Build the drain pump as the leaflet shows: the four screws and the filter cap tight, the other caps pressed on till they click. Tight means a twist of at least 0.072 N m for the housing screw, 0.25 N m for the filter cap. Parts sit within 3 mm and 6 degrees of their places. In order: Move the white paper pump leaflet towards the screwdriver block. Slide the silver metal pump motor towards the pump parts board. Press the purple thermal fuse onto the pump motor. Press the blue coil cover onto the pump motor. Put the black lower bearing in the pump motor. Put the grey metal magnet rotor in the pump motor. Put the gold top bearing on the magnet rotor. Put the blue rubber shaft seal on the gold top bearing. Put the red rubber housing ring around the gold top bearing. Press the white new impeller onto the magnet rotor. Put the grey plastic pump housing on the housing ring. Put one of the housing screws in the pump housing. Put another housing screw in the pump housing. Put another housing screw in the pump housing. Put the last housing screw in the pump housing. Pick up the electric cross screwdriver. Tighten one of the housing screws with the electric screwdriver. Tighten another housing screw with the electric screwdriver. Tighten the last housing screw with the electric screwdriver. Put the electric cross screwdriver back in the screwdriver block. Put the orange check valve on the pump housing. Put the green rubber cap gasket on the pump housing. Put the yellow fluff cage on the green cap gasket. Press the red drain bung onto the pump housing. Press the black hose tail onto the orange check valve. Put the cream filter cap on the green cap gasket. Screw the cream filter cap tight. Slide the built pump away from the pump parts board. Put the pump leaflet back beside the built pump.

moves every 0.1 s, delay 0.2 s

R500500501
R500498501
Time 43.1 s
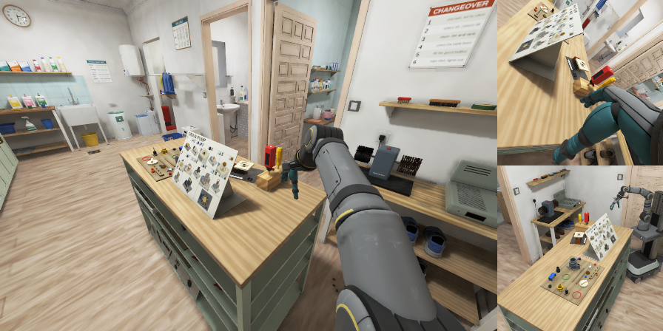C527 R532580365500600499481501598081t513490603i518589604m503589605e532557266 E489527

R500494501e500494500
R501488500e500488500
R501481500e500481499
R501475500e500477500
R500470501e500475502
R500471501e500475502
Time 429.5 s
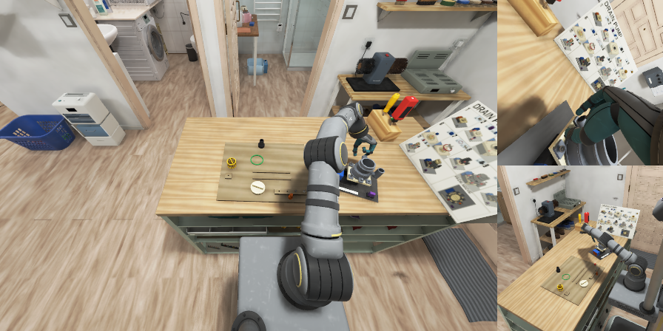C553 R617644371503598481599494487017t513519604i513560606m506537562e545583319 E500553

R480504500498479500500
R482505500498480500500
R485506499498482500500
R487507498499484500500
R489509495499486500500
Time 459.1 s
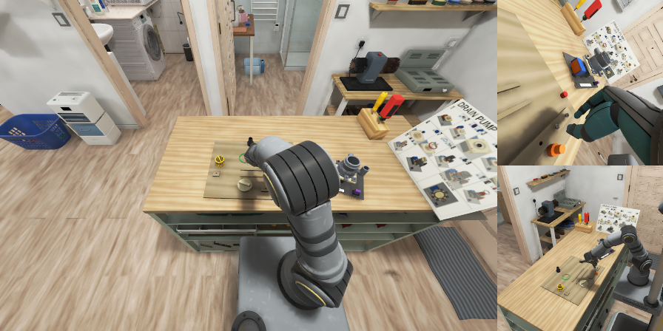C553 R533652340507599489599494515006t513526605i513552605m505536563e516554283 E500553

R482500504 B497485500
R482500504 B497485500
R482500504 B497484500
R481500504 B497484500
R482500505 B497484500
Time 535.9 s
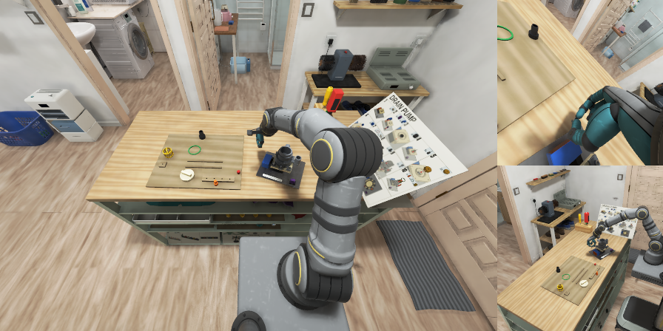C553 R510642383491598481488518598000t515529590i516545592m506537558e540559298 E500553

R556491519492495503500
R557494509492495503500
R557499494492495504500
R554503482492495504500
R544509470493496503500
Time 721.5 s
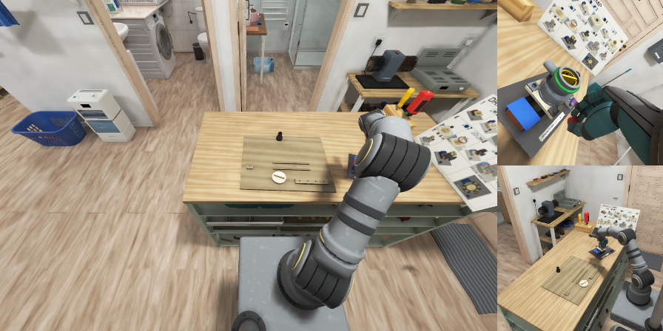C553 R624638356498600501596502472008t513529604i520550604m506550606e562564298 E500553

R519517499
R508514499
hold
hold
hold
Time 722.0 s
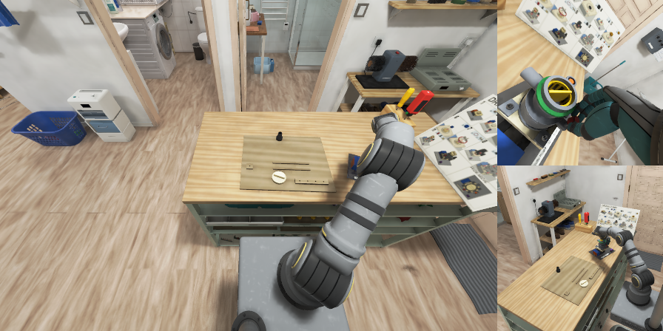C553 R635643355499600501593502463008t513529604i520550604m506550606e567571301 E500553

hold
hold
R500501501t500512496i499495499m499493497
R501502501499500501500t501518493i498492498m499490495
R501503501t501519493
R501503500
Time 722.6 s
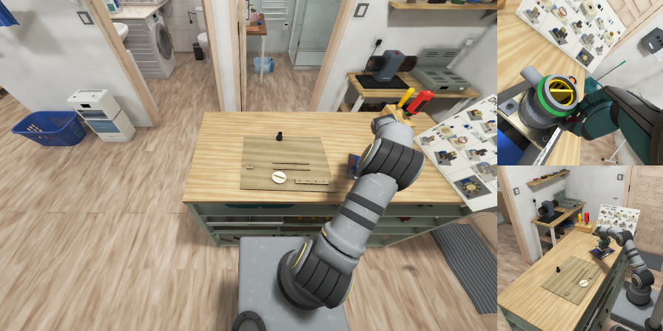C553 R635643355499600501593502464007t513530604i520550605m505549606e567571302 E500553

R500503499i498492497
R500504499m499490495
R500504500
R500504500t500515495i499493498m500491496
R500503500t501517494i499492497
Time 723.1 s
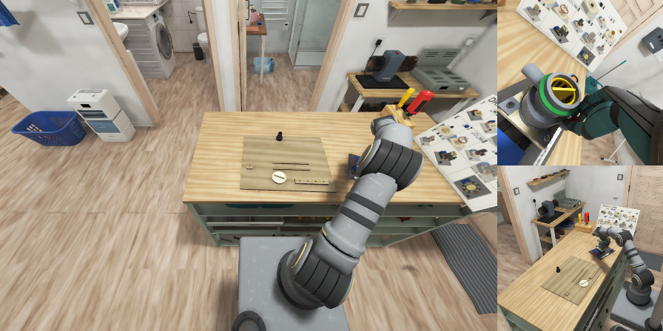C553 R636645355498600501593502463006t513530604i520550605m505549605e568572302 E500553

Rt501518493m500490496
hold
hold
R500504501
R500507501
R499509501
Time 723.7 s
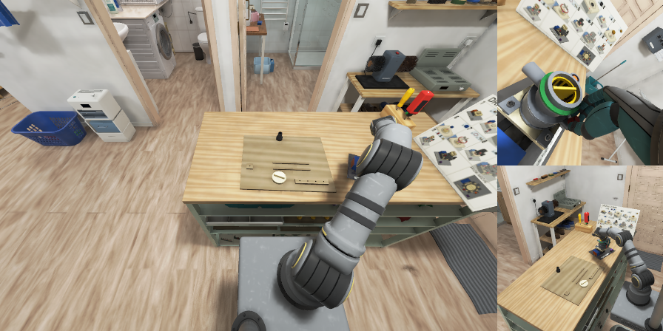C553 R636645355498600501593502463006t513530604i520549605m505549606e568572302 E500553

R498510501
hold
R499506500
hold
hold
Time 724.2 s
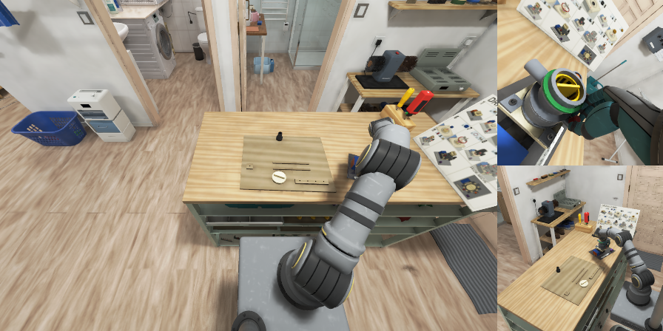C553 R635647355498600501593502464006t513531604i520549605m505549606e568572303 E500553

R500503500t500515495i498494498m500492496
R500501500t500511496i499496498m500494497
R500500500t500508498i499497499m500495498
R500499500t499505498i499497499m500496498
Rt499504499i499498500
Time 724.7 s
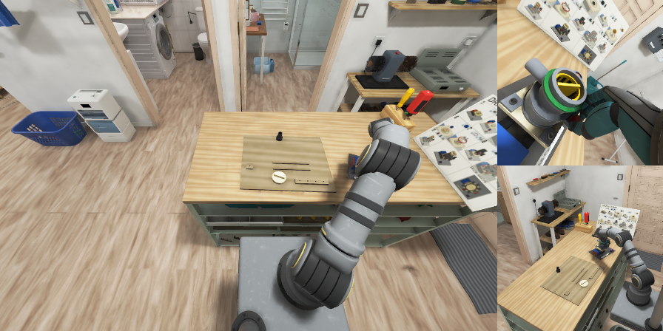C553 R635647355498600501593502464006t513531604i520550605m505549606e568572303 E500553

Rt499503499m500497499
Ri500498500
Rt499503499
Rt499502499i500499499m500497499
R500500500
R500499500t500502500m500498499
R500498500
R500497500
R500497500
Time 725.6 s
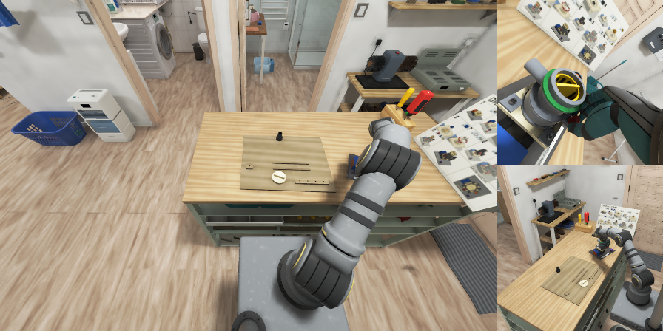C553 R635647355498600501593502463009t512529605i521551605m505550606e568572303 E500553

R500496500i499498500
hold
R500497500
hold
hold
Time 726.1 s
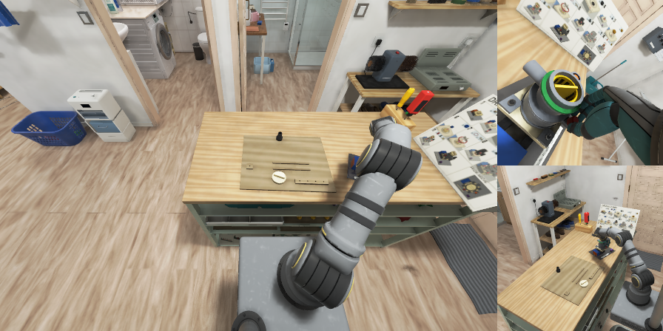C553 R635646355498600501593502463010t512528605i520551605m505550606e568572302 E500553

Rt500501500i500499500m500499500
Rt500501500i500501500m500500501
Rt500499500m500501500
Rt500498500i500502500m500502500
Rt500497500i500502500m500503499
Rt500497500i500503500m500503500
Rt500495500i500504500m500505500
Rt500497500i500502500m500503500
Rt500498499m500502499
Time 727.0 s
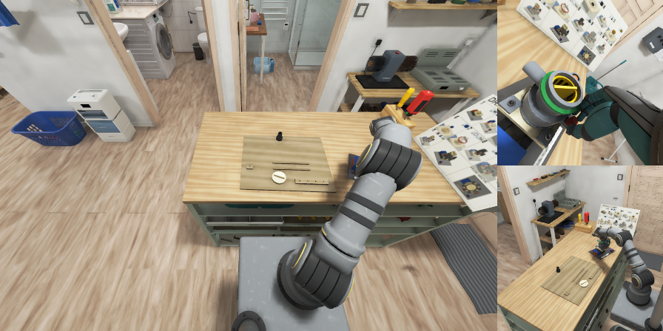C553 R635646355498600501593502463017t512525605i520554606m505554606e568572302 E500553

hold
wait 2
R500496500
R500491500
R500484500
R500479500
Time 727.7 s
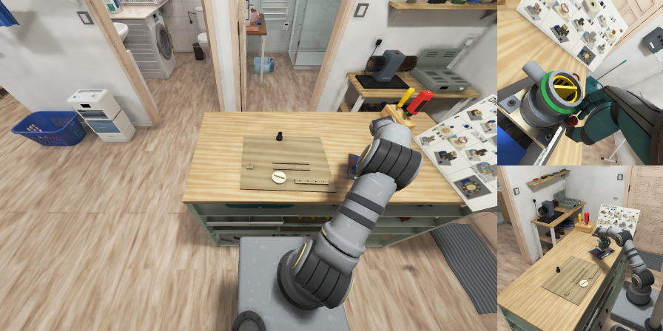C553 R635646355498600501593502463022t512522604i520556606m505556605e568572302 E500553

R500480500
R500487500
hold
hold
hold
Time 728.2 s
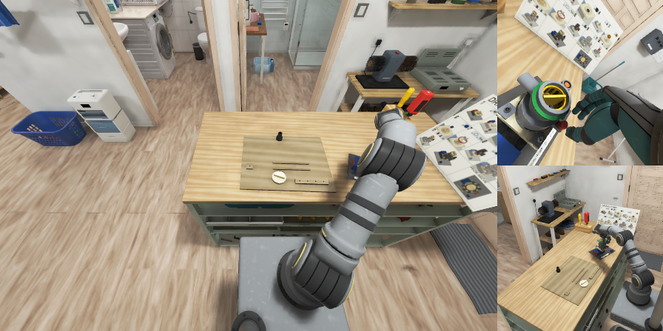C553 R635638355498600501593502464022t512522604i520556606m505556605e567570301 E500553

R497489501t501498500i500503500m500503500
R493477503t501495500i500506500m500505500
R480467512i500505500
R469467520500499500500t500497500e489493499
R465477523500492500500m500501500
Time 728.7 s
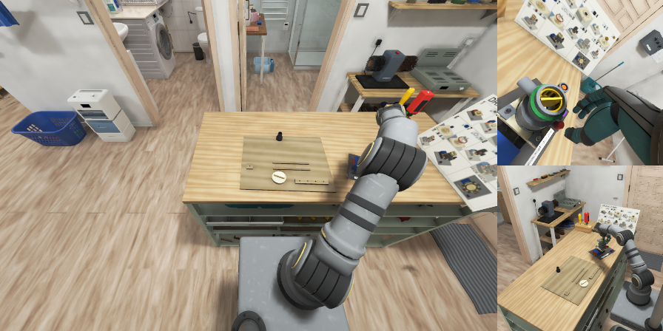C553 R634633355498600501593502463029t513519604i520560606m505560605e566569300 E500553

R468488521500485500500
R469498520500480500500
R465504523500478500500
R459508528500477500500
R454511533500477500500
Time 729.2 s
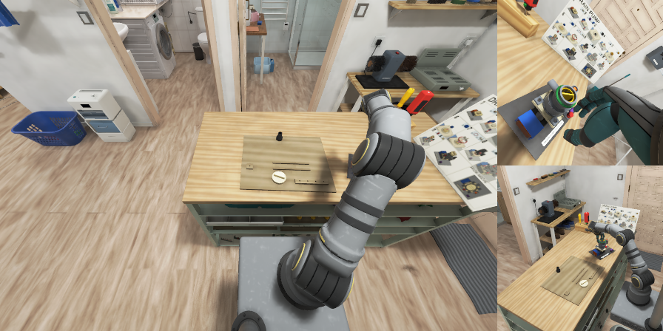C553 R619626365498600501598502481032t513517604i520561606m505561605e561564299 E500553

R449512536501478500500
R446513536501478500500
R445512535500478500500
R445511535500477500500
R446511536500477501500
